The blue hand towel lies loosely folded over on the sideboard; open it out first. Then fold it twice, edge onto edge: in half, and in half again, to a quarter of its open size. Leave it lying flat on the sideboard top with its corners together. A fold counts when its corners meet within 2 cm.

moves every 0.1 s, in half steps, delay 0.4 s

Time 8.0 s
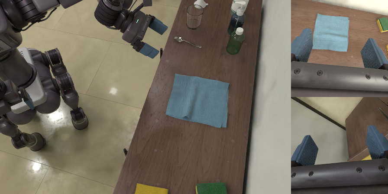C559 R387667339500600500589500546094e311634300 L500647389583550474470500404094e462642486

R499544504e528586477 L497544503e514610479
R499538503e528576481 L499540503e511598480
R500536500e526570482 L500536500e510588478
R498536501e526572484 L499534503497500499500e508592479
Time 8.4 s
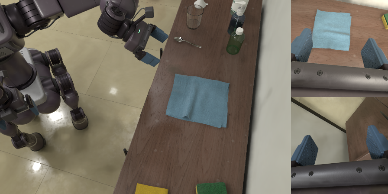C559 R387679338498600503589500546094e316655294 L501659388582552476470502405094e466664481

R497526503497500499500e527566487 L497526505e509588476
R497516505e527552492 L498514507497498497500e509576474
R499500504497500499500e518526499 L497500505e507544481
R499496503497500499500 L499494503497500499500
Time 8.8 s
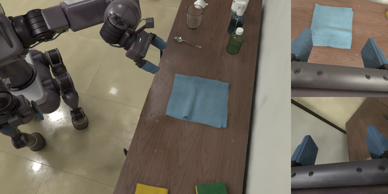C559 R387687338499600502589500546094e322670290 L501667388582552475470502405094e468684476

hold
hold
hold
L514538490504500511500
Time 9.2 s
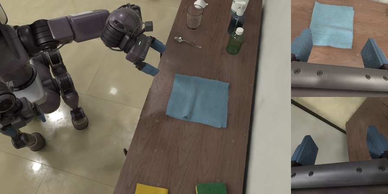C559 R387690339499600501589500546094e326677289 L500670389583550475471500404094e469694473

L528572483506500521500
L539596476510500526500
L539594476510500526500
L535590477508500527500
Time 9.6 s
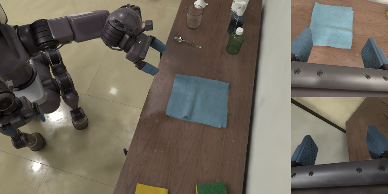C559 R387689339500600500589500546094e325677289 L501670389583550474471500404094e469694473

L535590479508498527500
L535592479508498527500
L533584479508500525500
L521552487505500517500
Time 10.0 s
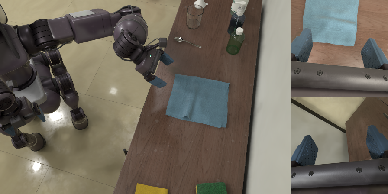C559 R386689339500600500589500546094e325677289 L508688384572566478471501404094e470695472

L507518496
hold
L498500501
L504506499
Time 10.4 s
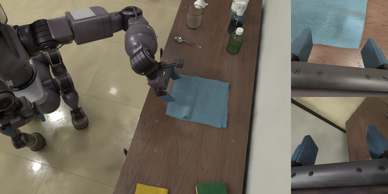C559 R387689339500600500589500546094e325677289 L515706380559579483471501404094e471693468

L521526494500500508500
L539548490503500518500
L546558488506500521500
L541554490505500517500
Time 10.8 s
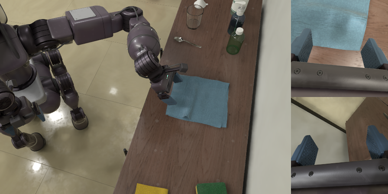C559 R387689339500600500589500546094e325677289 L515707379558580483471501404094e471693468

R500498500 L524540495503500510500
L510530499
R500500500 L502524499
L500520500
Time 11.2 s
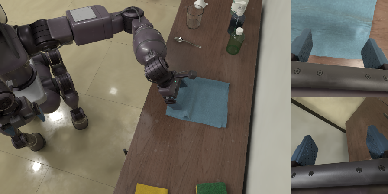C559 R387689339500600500589500546094e325677289 L523716377548587486471501404094e473690464

L498518501
hold
hold
hold
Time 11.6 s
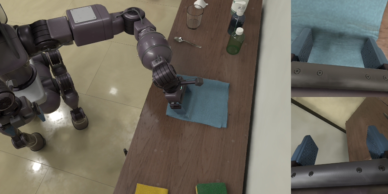C559 R386689339500600500589500546094e325677289 L525721376546588486471500404094e473691463

L486514481
L469514459
L458514444506502500500
L455514441e515452460
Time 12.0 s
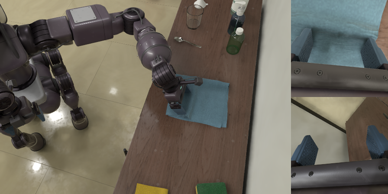C559 R386689339500600500589500546094e325677289 L525722376546588485471498404093e473692463

L455514441504504499500
L455514443
L456514445
L459514448
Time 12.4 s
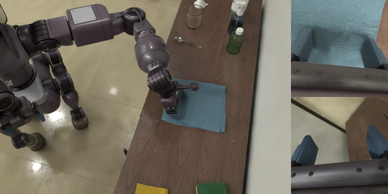C559 R386689339500600500589500546094e325677289 L519722369546588485471499404093e475688459

L459510450
L462504453504502501500
L474490468
L486472483
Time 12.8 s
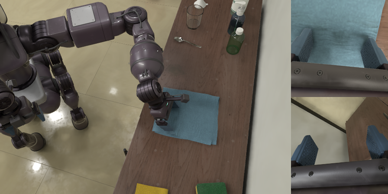C559 R386689339500600500589500546094e326677289 L510722357546588484469498405093e477681450

L475458479
L452454458502498499500
L434458441502496499500
L431458438500496500500e500524418
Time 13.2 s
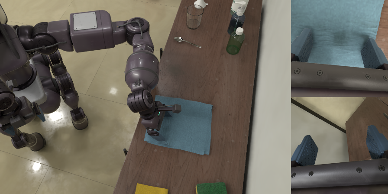C559 R387689339500600500589500546094e326677289 L502720348545588485469500405094e479687441

L449468457e499504442
L478484482
hold
hold
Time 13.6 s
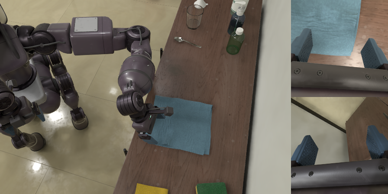C559 R387689339500600500589500546094e326677289 L492711339546588486470501405094e479692428

hold
hold
hold
L501502502
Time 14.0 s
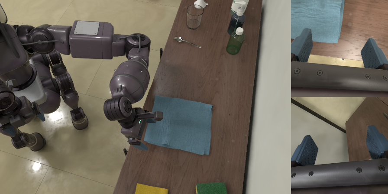C559 R387689339500600500589500546094e325677289 L487708335546588486470500405094e479692424

L501502502
hold
hold
L502514506500496494460
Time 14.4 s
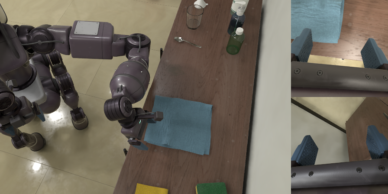C559 R387689339500600500589500546094e325677289 L487708335545588486470500405094e479692424

L504526511498494488460
L502534514500494485460
L504532511500494485500
L504532511500494485500
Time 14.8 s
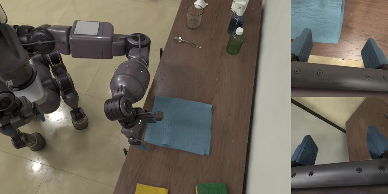C559 R387689339500600500589500546094e325677289 L487708336546588486471500404094e479692425

L504530511498494488500
L500528508500496492460
L499526504499498496461
L501526502500500500500
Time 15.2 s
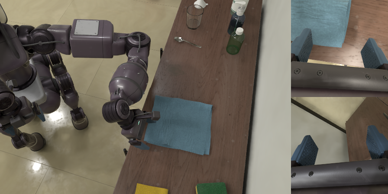C559 R387689339500600500589500546094e325677289 L488714338554583488475502403094e479693427

L500524500
L500516500
L500516500
hold
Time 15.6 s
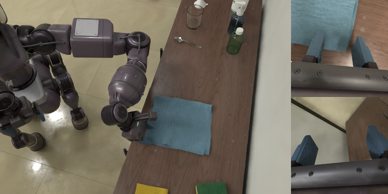C559 R387689339500600500589500546094e325677289 L488720340560580489478503402046e478694429

hold
L500516500503502501497
hold
hold
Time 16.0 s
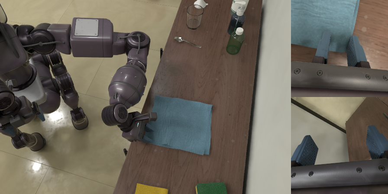C559 R386689339500600500589500546094e325677289 L488721340560579488478502402034e478695430

L500516500504500501497
L501516502
L501516502503500503497
L501516502503500503500
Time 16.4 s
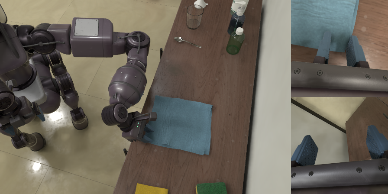C559 R386689339500600500589500546094e325677289 L488721339560579487478501403031e478695430

L501516504504500501497
L501516502504500501500
L503516503504500501497
hold
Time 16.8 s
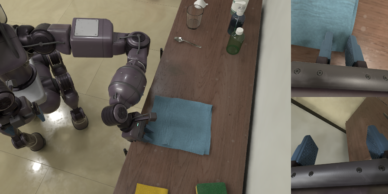C559 R386689339500600500589500546094e325677289 L488721339559579487478501403027e478695430

L503516503503500501497
hold
L503516501504500501497
hold
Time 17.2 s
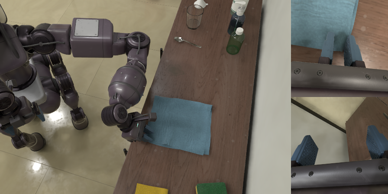C559 R386689339500600500589500546094e325677289 L488721339560579488478502403022e478695430

L503516501503500501497
L501516504503500501500
L501516504503500501497
hold
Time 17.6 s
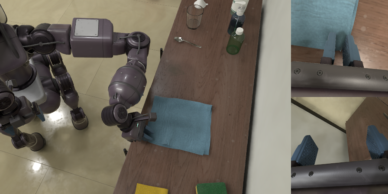C559 R386689339500600500589500546094e325677289 L488721339560579488478502403017e478695429

L503516501504500501497
hold
L503516501503500501497
hold
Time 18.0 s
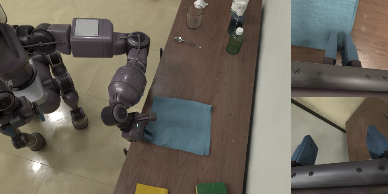C559 R386689339500600500589500546094e325677289 L488721339560579488478501403013e478695430

L503514503503500501497
hold
L503514501
hold
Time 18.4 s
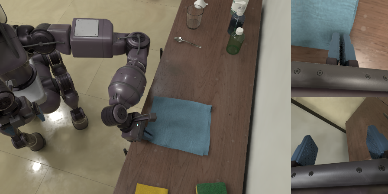C559 R386689339500600500589500546094e325677289 L488721339560579488478502403006e478695429

hold
L505498511501500502507
L508480520
L511464524
L507454523498500501500
L509460522498500501500
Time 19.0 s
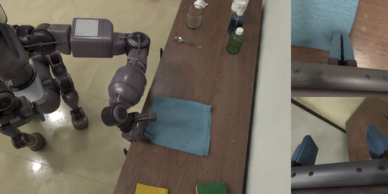C559 R386689339500600500589500546094e325677289 L488721340560579488478502403002e478695429

L509466522498500501500
L504476513
hold
hold
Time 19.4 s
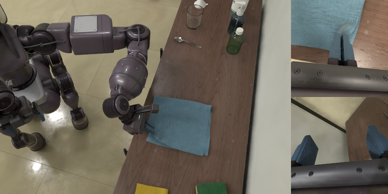C559 R386689339500600500589500546094e325677289 L490714344559580487478501403003e479689434

L502502499
hold
hold
hold
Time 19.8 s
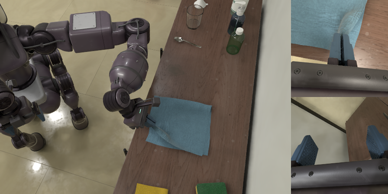C559 R387689339500600500589500546094e325677289 L491710347559580487478501403003e479684438

L499502498
hold
hold
hold
hold
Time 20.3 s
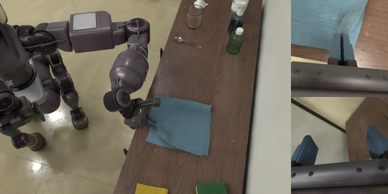C559 R387689339500600500589500546094e325677289 L491710347559580487478501403003e479684438

Le499518498
L499502498e499536496
L500500500e498540494
L502486514490500503500e496524520
L505472530479500506500e493500552
L506462540473500508500e491490572
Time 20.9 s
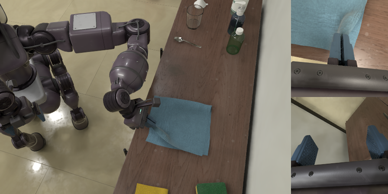C559 R387689339500600500589500546094e325677289 L491710347559580487477500403003e479687437

L504460539473500508500e488508564
L504460539473500508500
L509456550471500509500
L515450569470498511500e472576559
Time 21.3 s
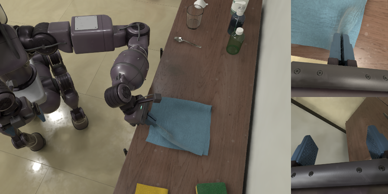C559 R387689339500600500589500546094e325677289 L492707349557580481478493403003e478690442

L520454584470498511500e465580557
L523460594470498511500
L524470599471498513500
L525478603471498513500
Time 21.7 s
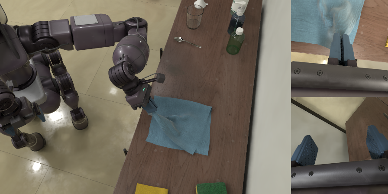C559 R387689339500600500589500546094e325677289 L493699359552578465478473406003e475697454

L526492605471498515500
L525506603471498515500
L525516603472496517500
L525524603472496517500
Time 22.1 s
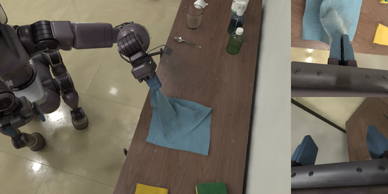C559 R387689339500600500589500546094e326677289 L498690378546573449483451414003e467714465

L524534599474496516500
L525546595478496517500e449554510
L523556587483496518500e448544516
L521564581484498517500e445526540
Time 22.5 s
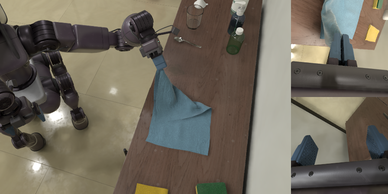C559 R387689339500600500589500546094e326677289 L503690400539566436491433426003e456729471

L517560568488498514500e451516544
L512554553495498510500e464514526
L509548535500498508500
L507544529502500508500
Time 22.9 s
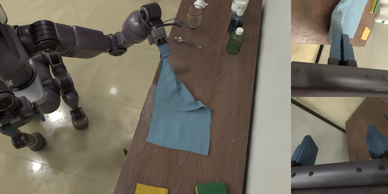C559 R387689339500600500589500546094e325677289 L509701422533559426503421439003e442741478

L506542525502500506500
L505542524502500506500
L503532518
L502516508
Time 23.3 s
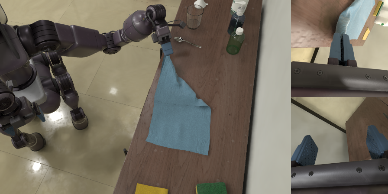C559 R387689339500600500589500546094e325677289 L511710431530558424509419442003e437743481

hold
hold
L500498500501500502535
hold
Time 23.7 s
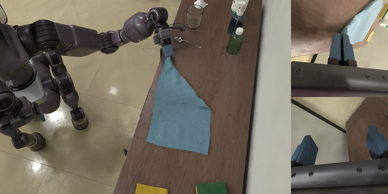C559 R387689339500600500589500546094e325677289 L512719436527560425512420441003e434745483

L500500500500500500500
hold
hold
hold
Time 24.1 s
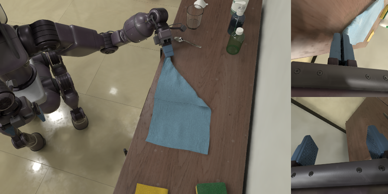C559 R387689339500600500589500546094e325677289 L513719436527560425513420441003e434745483

hold
hold
hold
hold
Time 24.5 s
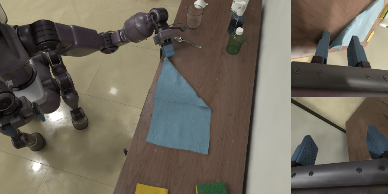C559 R387689339500600500589500546094e325677289 L513718436527560425512420441037e434745483

hold
L496492516
L490478536
L488470535501504497500e500488515
L488476514504512492500e503482518
L491484484509520487500e504474526
L492490467511526482500e507474523
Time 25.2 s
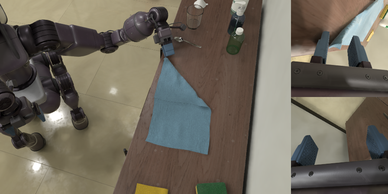C559 R387689339500600500589500546094e326677289 L512718438527560425513420441038e434744483

L490492455511530480500e514482506
L492496452511530480500
L491496450511530480500
L492492452512530479500
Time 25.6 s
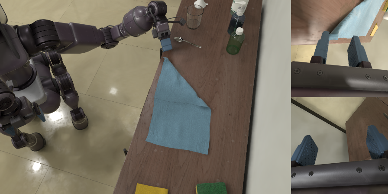C559 R387689339500600500589500546094e325677289 L509713438523562425498423436038e434739489

L494492452512530479500
L494494452512530479500
L492494452511530480500
L492494454511530480500
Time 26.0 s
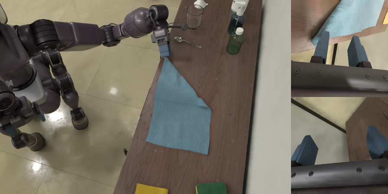C559 R387689339500600500589500546094e326677289 L508712430517564425476429434038e437737488

L492494454511530480500e526486484
L494494452512530479500e528484483
L494494452512530479500e529480485
L494494454512530479500e529478485
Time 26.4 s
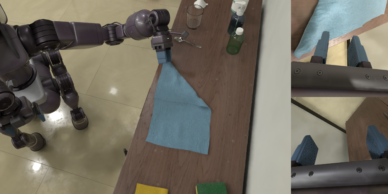C559 R387689339500600500589500546094e325677289 L506710418511569428449442436038e444733486

L492494454511530480500
L492494454511530480500
L494494454512530479500
L494494454512530479500
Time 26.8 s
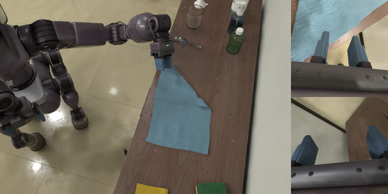C559 R387689339500600500589500546094e326677289 L505709410507573432431454444038e448730483

L494494454511530480500
L494494454511530480500
L494494454512530477500
L494494454512530477500
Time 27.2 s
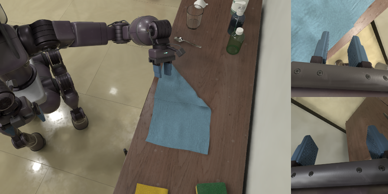C559 R387689339500600500589500546094e326677289 L503708399504578438413472459038e456723479

L495492456511530480500
L495494456511528480500
L496496466508522485500
hold
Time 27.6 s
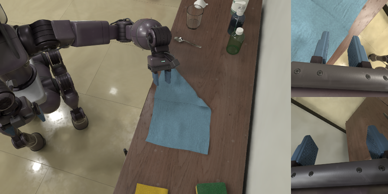C559 R387689339500600500589500546094e326677289 L502707390504582443404487475038e460718476

L501498497
L500500500500500500500
L500500500
L496520499502508499500
